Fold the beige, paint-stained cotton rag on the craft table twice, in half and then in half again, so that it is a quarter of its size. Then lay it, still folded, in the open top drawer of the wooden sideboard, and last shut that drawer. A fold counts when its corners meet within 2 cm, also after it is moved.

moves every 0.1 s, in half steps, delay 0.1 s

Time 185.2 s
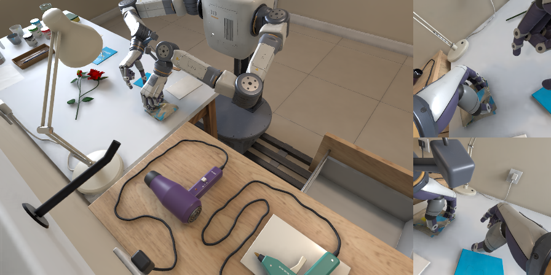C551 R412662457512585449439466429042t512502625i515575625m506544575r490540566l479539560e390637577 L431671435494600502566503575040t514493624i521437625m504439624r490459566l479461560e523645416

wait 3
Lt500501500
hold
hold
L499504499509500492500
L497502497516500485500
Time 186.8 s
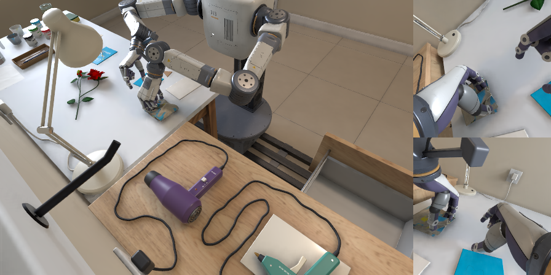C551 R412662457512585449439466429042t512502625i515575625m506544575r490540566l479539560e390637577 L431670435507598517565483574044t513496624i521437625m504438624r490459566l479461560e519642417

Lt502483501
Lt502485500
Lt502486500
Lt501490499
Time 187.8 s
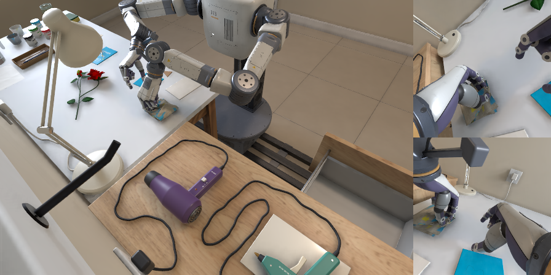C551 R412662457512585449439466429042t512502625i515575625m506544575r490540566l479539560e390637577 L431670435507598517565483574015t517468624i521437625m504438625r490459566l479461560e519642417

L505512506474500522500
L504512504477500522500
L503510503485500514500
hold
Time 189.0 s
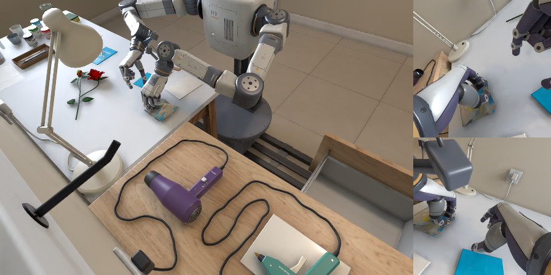C551 R412662457512585449439466429042t512502625i515575625m506544575r490540566l479539560e390637577 L431671435493600500566504575015t516467624i521437625m504438625r490459566l479461560e523645416

Lt499512500
Lt499515501
Lt499516501
Lt499516501
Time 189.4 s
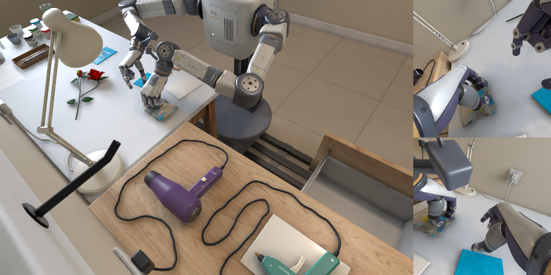C551 R412662457512585449439466429042t512502625i515575625m506544575r490540566l479539560e390637577 L431671435493600500566504575020t516473624i521437625m504438624r490459566l479461560e523645416

hold
hold
hold
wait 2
L500510500500500497500
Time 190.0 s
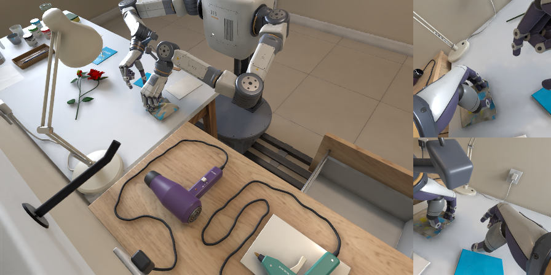C551 R412662457512585449439466429042t512502625i515575625m506544575r490540566l479539560e390637577 L431671435493600501566504575028t515480624i521437625m504438625r490459566l479461560e523645416

L500508500502500496500
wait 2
L501508501
Lt498513500
hold
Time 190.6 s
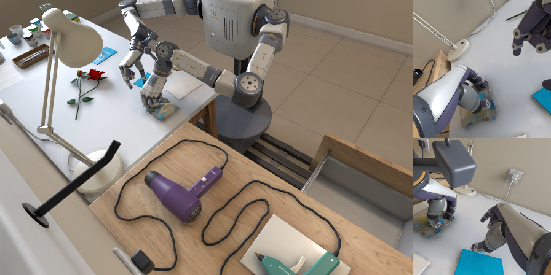C551 R412662457512585449439466429042t512502625i515575625m506544575r490540566l479539560e390637577 L431671435495600501566503575029t515481624i521437625m504438624r490459566l479461560e523644416

hold
Lt499510500
hold
hold
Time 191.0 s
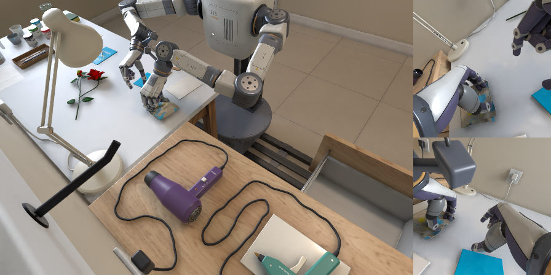C551 R412662457512585449439466429042t512502625i515575625m506544575r490540566l479539560e390637577 L431671435495600501566502575037t514490624i521437625m504439624r490459566l479461560e523644416

hold
hold
L501508501501500499500
hold
L500508500
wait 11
L499506499509500492500
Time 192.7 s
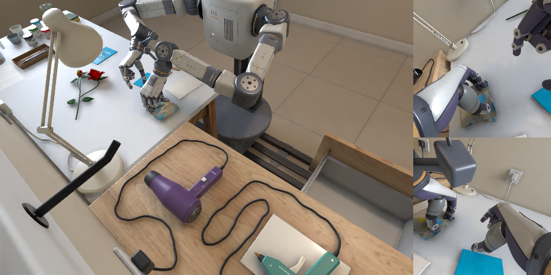C551 R412662457512585449439466429042t512502625i515575625m506544575r490540566l479539560e390637577 L431671435495600502566502575039t513492624i521437625m504439624r490459566l479461560e522644416

L497506497517500484500
L496504496523500481500
L497502497523500481500
L499504499515500486500
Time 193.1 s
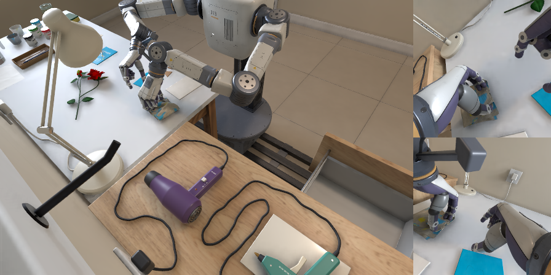C551 R412662457512585449439466429042t512502625i515575625m506544575r490540566l479539560e390637577 L431671435505599515565486575042t513495624i521437625m504438624r490459566l479461560e520643417

Le497490500
hold
hold
L500500500
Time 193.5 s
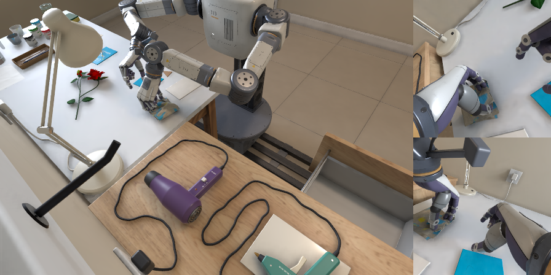C551 R412662457512585449439466429042t512502625i515575625m506544575r490540566l479539560e390637577 L431670435509598518564480574043t513495624i521437625m504438624r490459566l479461560e519641418

L501494501
L503484500500500500500
L503476500497500503500
L506470497490500510500
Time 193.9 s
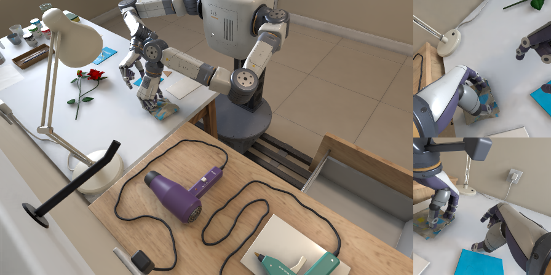C551 R412662457512585449439466429042t512502625i515575625m506544575r490540566l479539560e390637577 L431668435509598518564480574043t513495624i521437625m504437625r490459566l479461560e518641418

L509466497485500514500
L509468497484500515500
L507474499487500512500
L504488499493500507500
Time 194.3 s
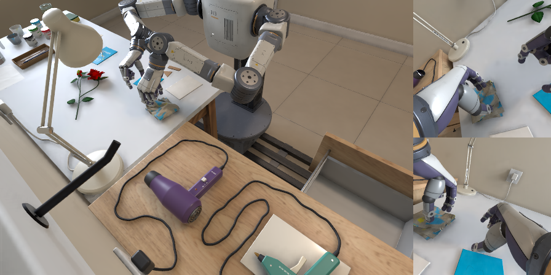C551 R412662457512585449439466429042t512502625i515575625m506544575r490540566l479539560e390637577 L432661434500600508566494575044t513496624i521437625m504437625r490459566l479461560e521638416

hold
hold
hold
Lt502487500m500504500
L500500500t502485500m501507497
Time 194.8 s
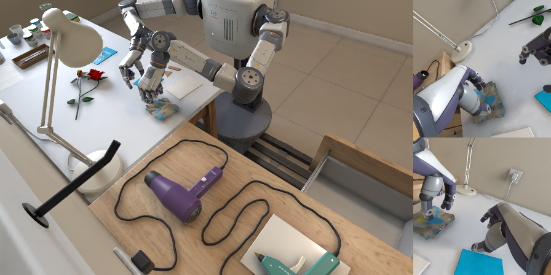C551 R412662457512585449439466429042t512502625i515575625m506544575r490540566l479539560e390637577 L433661434498600506566497575043t513495624i521437625m504437625r490459566l479461560e522638415

Lt502486500m501507497
Lm501507496
Lm500507496
Lm500507496
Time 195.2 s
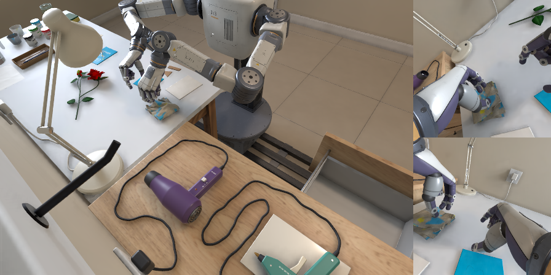C551 R412662457512585449439466429042t512502625i515575625m506544575r490540566l479539560e390637577 L433661434498600506566497575023t515480624i521437625m505446621r490459566l479461560e522638415

Lm500506496
Lm500506496
Lm500506495
Lm500506495
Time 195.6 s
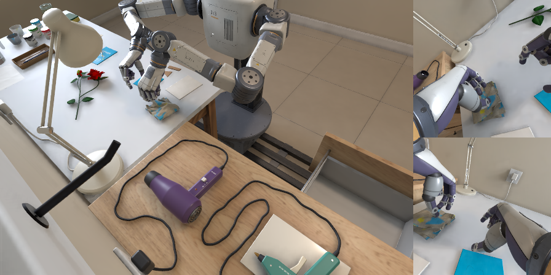C551 R412662457512585449439466429042t512502625i515575625m506544575r490540566l479539560e390637577 L433661434498600506566497575018t516479624i521437625m504455616r490459566l479461560e522638415

Lm501506495
Lm501505495
L499502501m500505495
R499500501 L497508503506504497500m500505495
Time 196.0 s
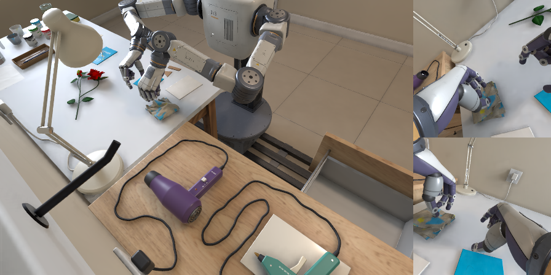C551 R412662457512585449439466429042t512502625i515575625m506544575r490540566l479539560e390637577 L433661434498600506566497575014t516479624i521437625m505462609r490459566l479461560e522638415

R496500504 L496516507511508495500m500505495
R493500507 L493524510517508492500m500505494
R493500507 L491528511517508492500m500504494
R494500505 L496524507511506495500m500504494
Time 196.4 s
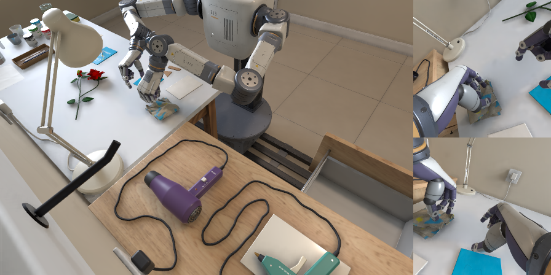C551 R411662458512585449439466429042t512502625i515575625m506544575r490540566l479539560e390637578 L432664436503599515569487571011t516479624i521437625m505468602r490459566l479461560e521640416

R496500504 L500522503506504497500m500503495
R497500503 L503518503m500502496
L503518503
R499500501 L501516501m500500498
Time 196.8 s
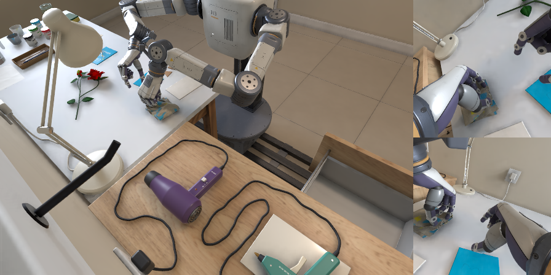C551 R410662459512585449439466429042t512502625i515575625m506544575r490540566l479539560e391637579 L432669437505598519570483569010t516479624i521437625m505472596r490459566l479461560e521643416

R499500501 L500514500m500500498
R499500501 Lm500500498
Lm500500498
Lm500500498
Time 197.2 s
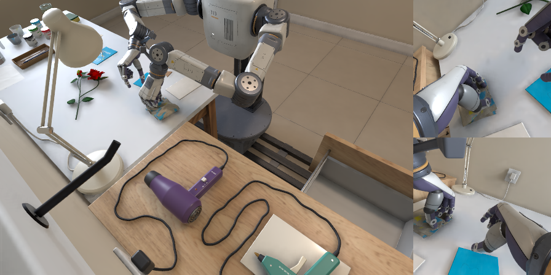C551 R410662459512585449439466429042t512502625i515575625m506544575r490540566l479539560e391637580 L432671437505598519570483569009t516479624i521437625m505472593r490459566l479461560e522644416

Lm500500498
Lm500500498
L501502501m500500498
L501496501
L500486500500498500500m500499498
L503472500498496507500
L506464503495492513500m500499498
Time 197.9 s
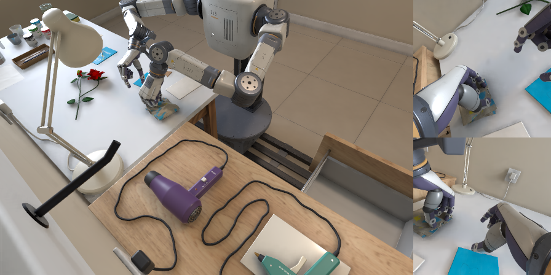C551 R410662459512585449439466429042t512502625i515575625m506544575r490540566l479539560e391637580 L432669437505598519570483569010t516479624i521437625m505471589r490459566l479461560e522644416

L508466503492490515500m500500497
L508474503492488515500
L504486502495492510500m500500497
Lm500499498
